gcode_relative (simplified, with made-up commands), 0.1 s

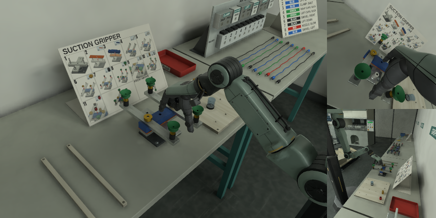R 304 -446 109, 2 -3 -100, 42 -91 3, 79, tips 20 -12 148, 20 121 150, 8 52 90, -13 49 79. Base. Camera 611 143 669, -32 -71 -62, -93 36 6

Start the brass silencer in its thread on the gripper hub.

G91 G1 X-0.9 Y-2.7 Z9.6 A0.0 B0.0 C0.0 S67.4
M100 (thumb) 0.2 3.3 0.2
M100 (index) 0.0 -3.9 -0.2
